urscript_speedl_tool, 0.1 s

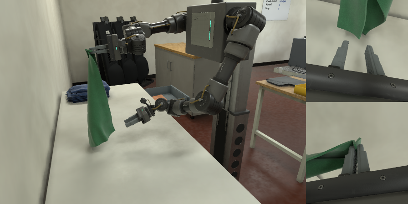R -275 129 984, -98 9 -16, -9 -100 -2, 4. L -151 525 1037, -89 39 -23, -25 0 97, 34. Base. Camera 1446, -1 36 93, 100 2 0

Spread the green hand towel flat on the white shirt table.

speedl(in_tool([0.000, 0.000, 0.000, 0.00, 0.00, 0.00]), a=5) # right
rq_move(255) # right
speedl(in_tool([-0.001, 0.004, 0.093, 0.00, 0.00, 0.00]), a=5) # left
rq_move(147) # left
set_base([0.000, 0.000, 0.00])
